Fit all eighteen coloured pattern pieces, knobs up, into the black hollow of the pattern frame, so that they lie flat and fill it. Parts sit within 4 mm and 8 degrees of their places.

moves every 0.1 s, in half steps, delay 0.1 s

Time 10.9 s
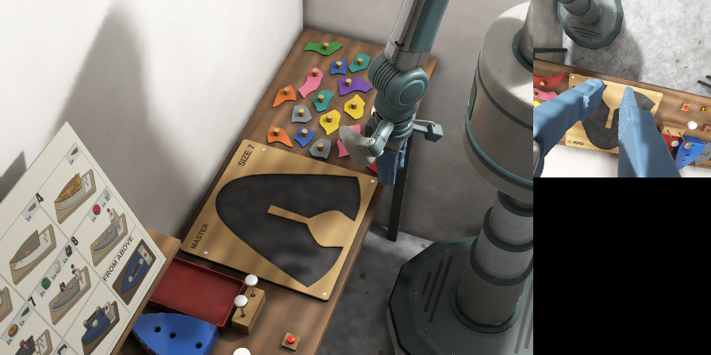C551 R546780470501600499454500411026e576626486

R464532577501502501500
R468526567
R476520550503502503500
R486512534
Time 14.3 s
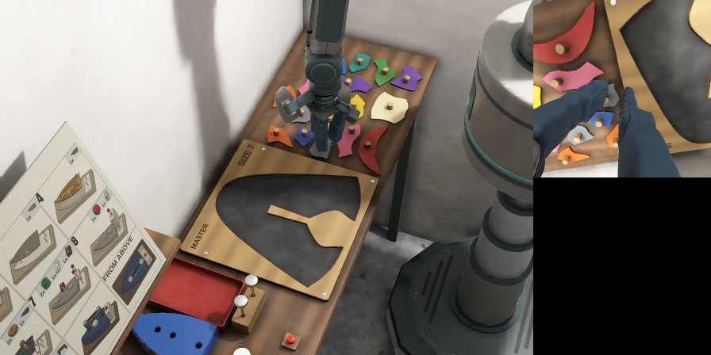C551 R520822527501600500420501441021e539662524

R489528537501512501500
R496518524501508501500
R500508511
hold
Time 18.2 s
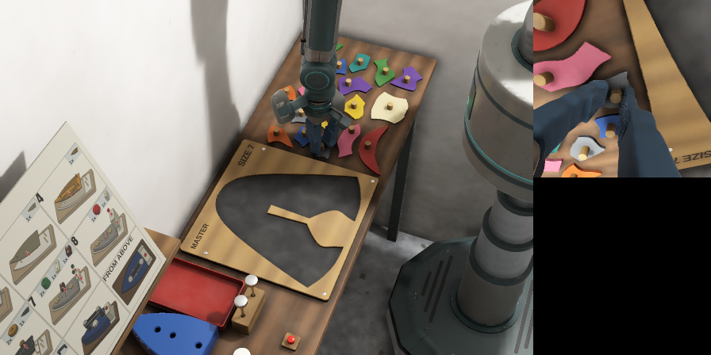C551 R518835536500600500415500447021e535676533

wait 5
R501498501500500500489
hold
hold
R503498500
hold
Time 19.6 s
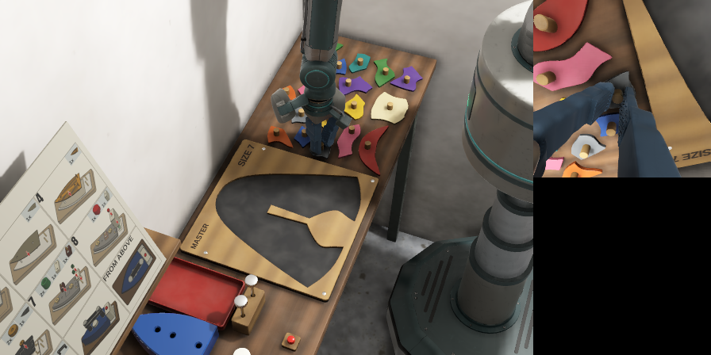C551 R518833536500600500415500447013e535675533

R506464500
R504470493500498500500
R508480483500496500500
R515488467500492500500
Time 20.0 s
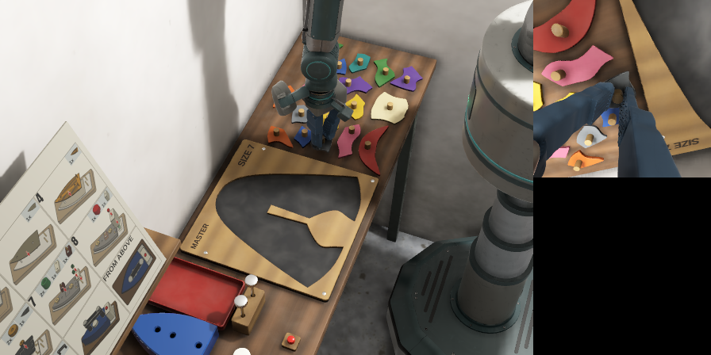C551 R519827534500600500415500447013e537669532

R525494452500488500500
R534496438500486500500
R536496429499484499500
R536496429500482500500
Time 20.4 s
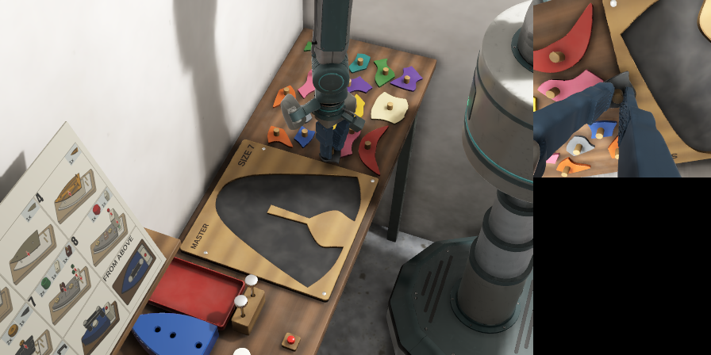C551 R524826523500600500421500439013e537667524

R533496432500482500500
R531498440500484500500
R525500449500488500500
R520502463499492499500
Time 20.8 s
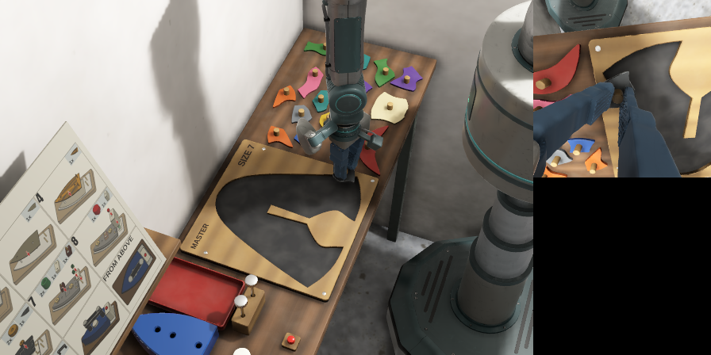C551 R531826509500600500429500429013e538666510

R510506479499494499500
R504514493
R501518501
R501516501
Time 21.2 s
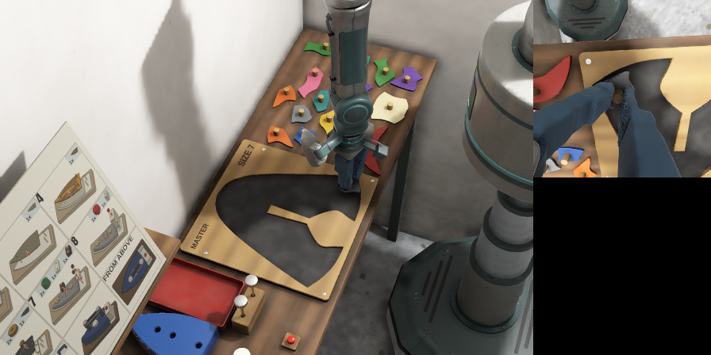C551 R532828504501600500432500427013e538668505

R501510501
R501504501
R503500503501500501500
hold
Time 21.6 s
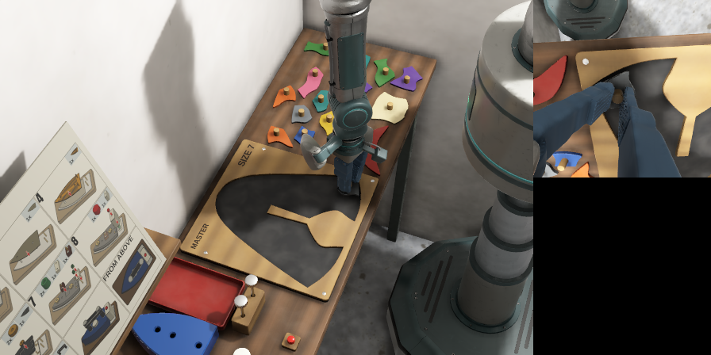C551 R532831504500600500432500427013e537671505

R503496500
hold
hold
R503500500500496500500
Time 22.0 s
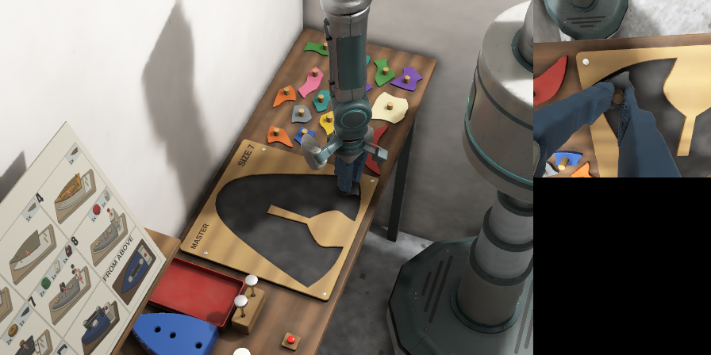C551 R532831504500600500432500427013e537671505

R506500500500494500500
R506502500500496500500
R504502499
R503502500
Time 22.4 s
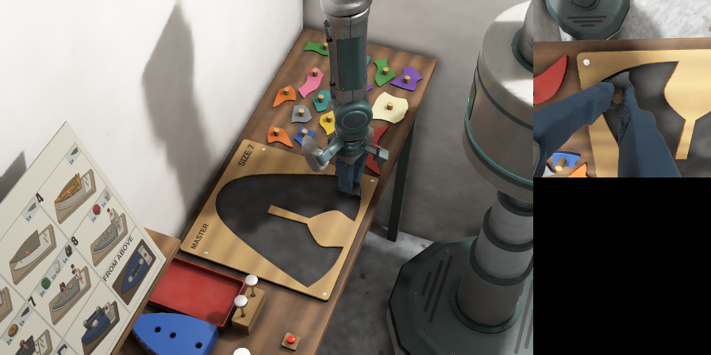C551 R533831504500600500434500425013e537672505

R501502501
R501502501
R504502501
hold
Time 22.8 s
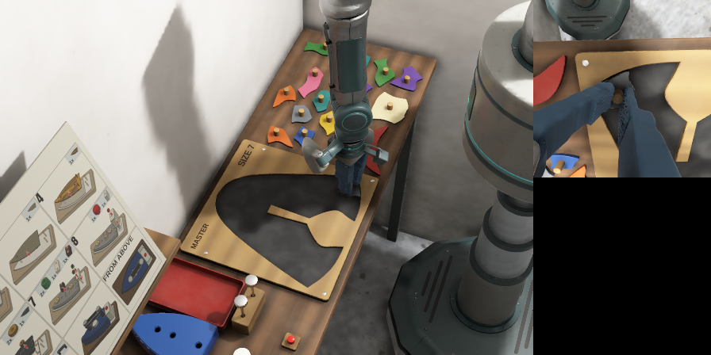C551 R533832504500600500434501425013e536673505

hold
R501498501
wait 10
R503496500
R503496500499498501500
R504498501
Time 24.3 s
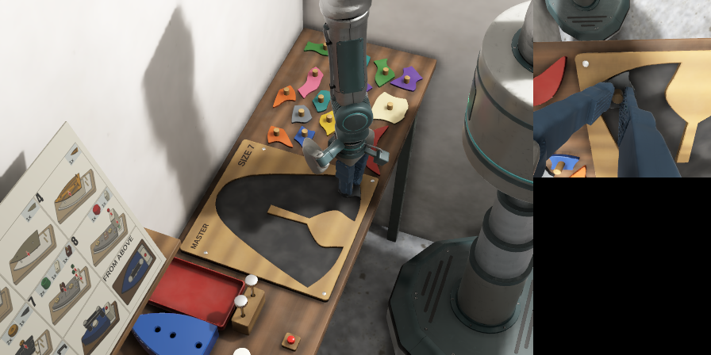C551 R533833504500600500434500425013e536673505

R504498501500500500500
R504498501
hold
hold
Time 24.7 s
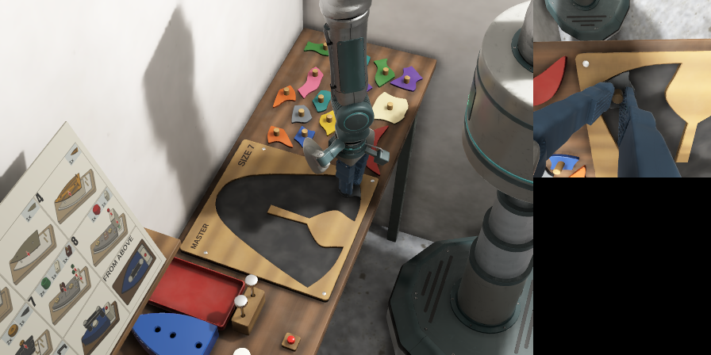C551 R533833504500600500434500425013e536673505

hold
hold
R503498500
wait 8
R503498503
hold
R503500503
hold
hold
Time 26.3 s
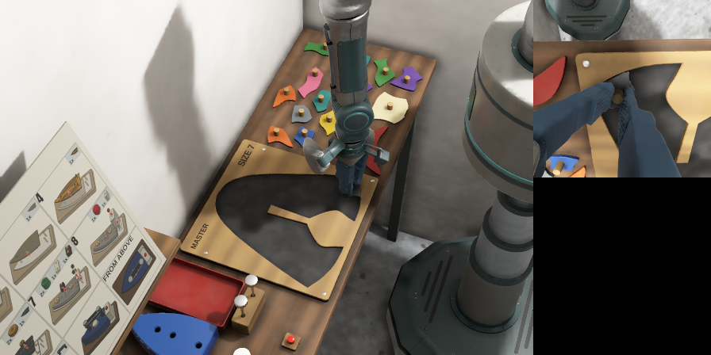C551 R533833504500600500434500425013e536673505

R501498501500500500514
R501498501500500500505
hold
hold
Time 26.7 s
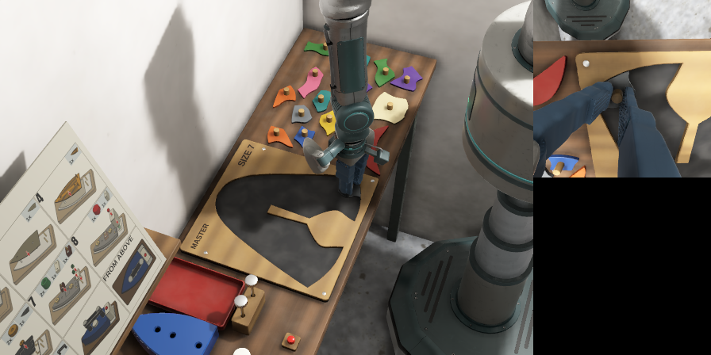C551 R533833505500600500434500424023e536673505

hold
hold
hold
R501496499
R500492497
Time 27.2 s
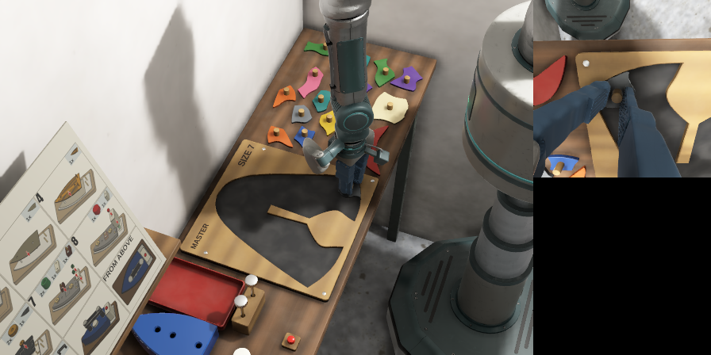C551 R533833505500600500434500425018e536673505

R500482497
R500476500
R501474501
R503476500
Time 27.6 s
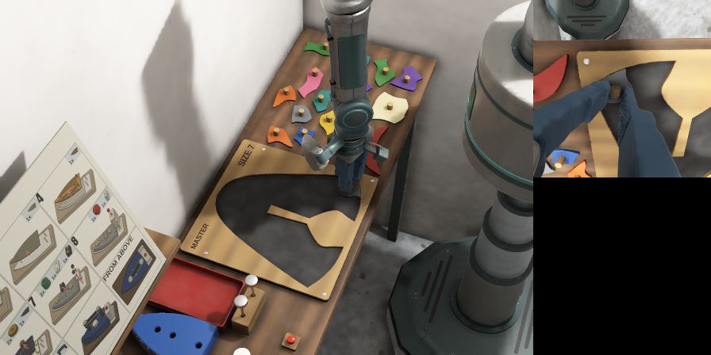C551 R532830504500600500434500425018e537671505

hold
hold
R501498501
hold
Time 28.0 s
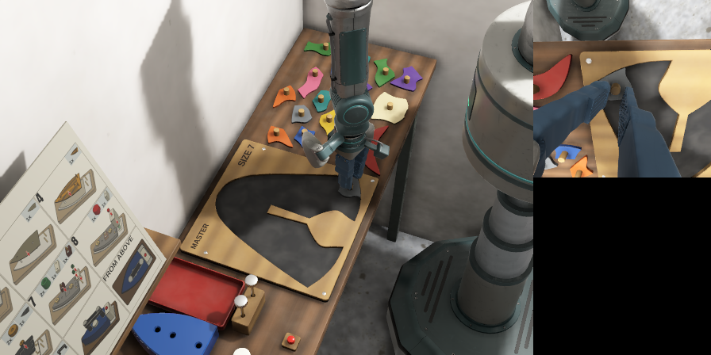C551 R533827504500600500434500425018e538668505

R503494503500500500505
R504478513500498500500
R506462525
R513468547500496500500
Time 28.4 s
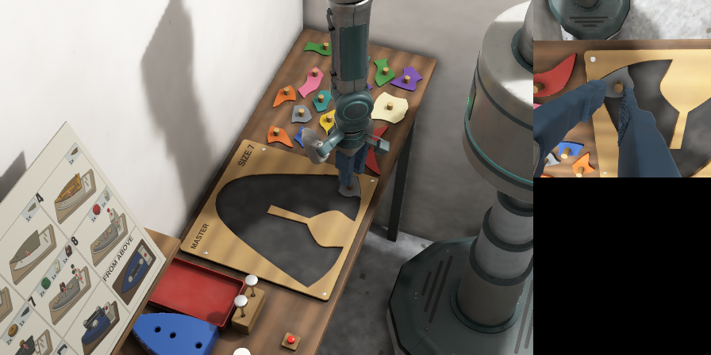C551 R533824506500600500435500424023e539666506

R519486564500494500500
R522498580500492500500
R522502592500492500500
R527500595500492500500
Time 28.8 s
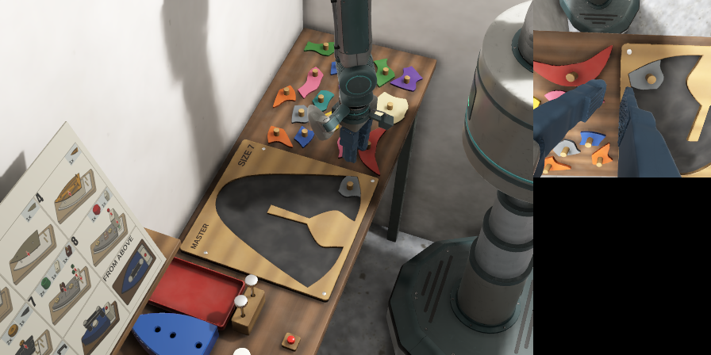C551 R536822521500600500439500421023e539662518

R535498593501492501500
R540498590503492500500
R546500587501492499500
R547498586500492500500
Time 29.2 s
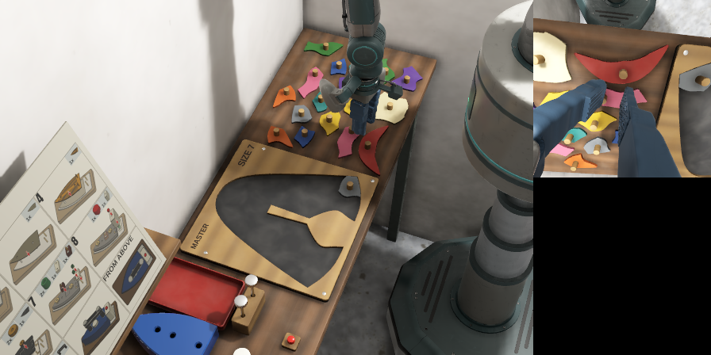C551 R544822541500600500444500417023e541663539

R549496587501492501500
R547496586503492500500
R546498582501492499500
R547500580501492499500
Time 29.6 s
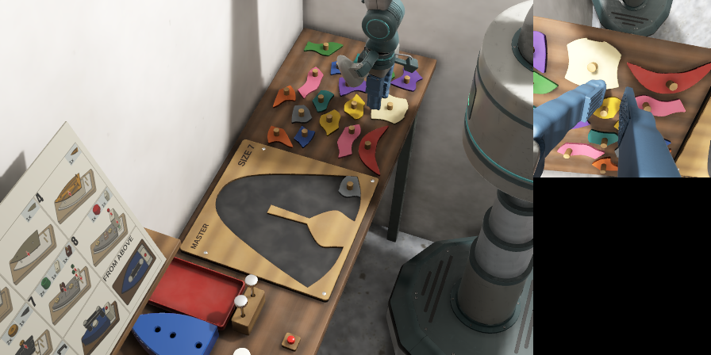C551 R554822560500600499449499414023e549663560

R553500580503490500500
R556500575503490500500
R557500568501492499500
R553498560501494499500
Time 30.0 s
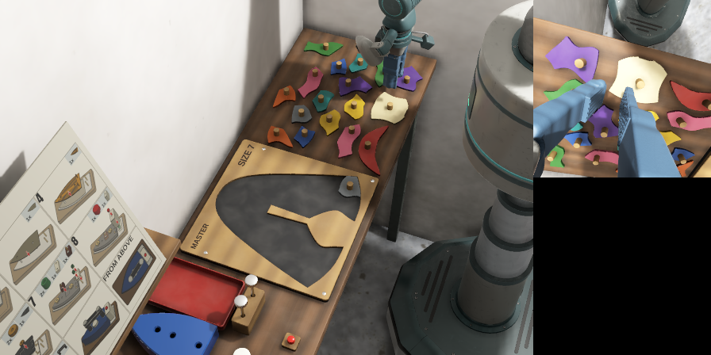C551 R565823577500600499456499410023e560663578

R547496552501494499500
R534496534
R521498518501498499500
R510498507
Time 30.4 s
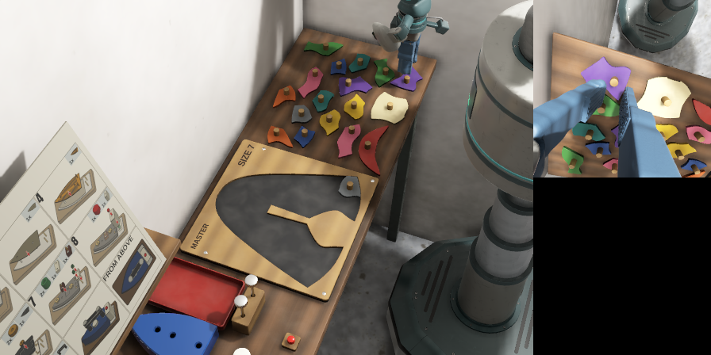C551 R574822587500600499459499409023e572663590

hold
hold
hold
hold
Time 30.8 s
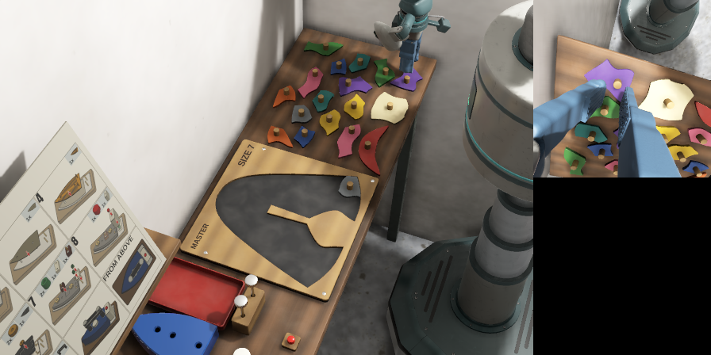C551 R575822588500600500459500409023e573663591

hold
R499498496
hold
hold
hold
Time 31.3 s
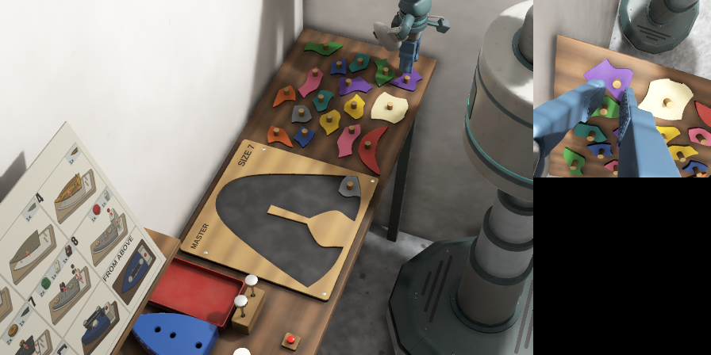C551 R575822588500600500459500409023e572663590

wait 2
Re503500497
R501496496
Re504498493
Re507498493
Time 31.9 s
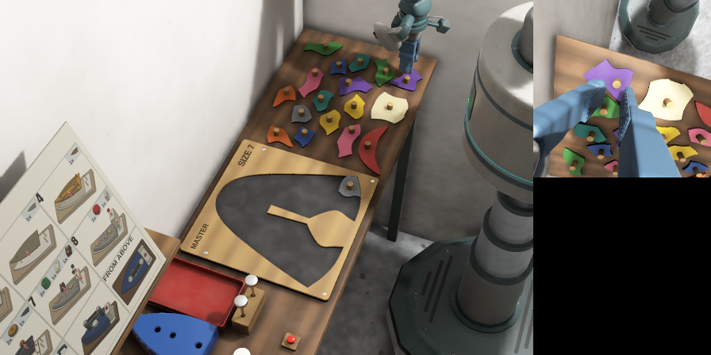C551 R575822587500600500459500409023e573663590

Re510500490
R501496499e510500490
R501496499e510500487
Re511500486
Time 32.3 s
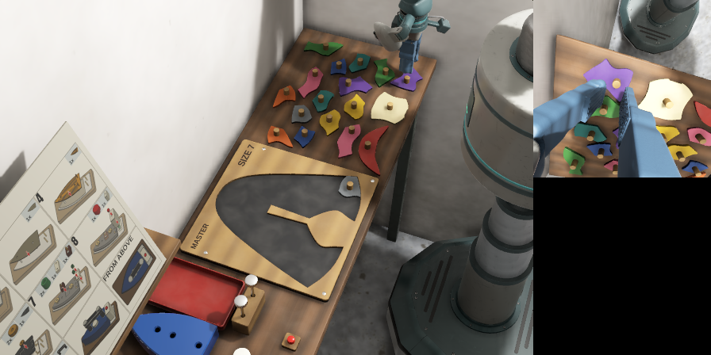C551 R575822587500600500459500409023e574663588

Re514502483
Re515500482
Re515502482
Re517502480
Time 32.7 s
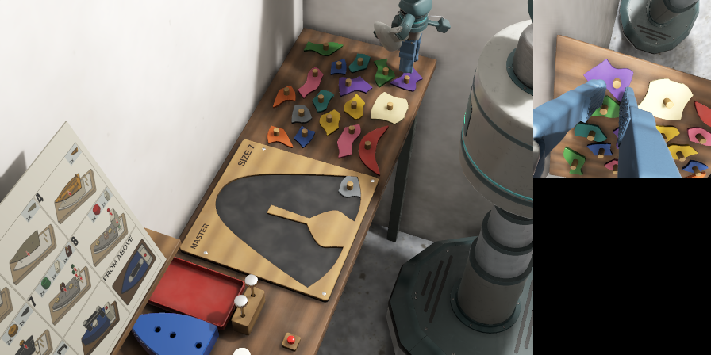C551 R575822588500600500459500409023e578663584

Re518504476
Re517504480
Re511504486
Re511506486
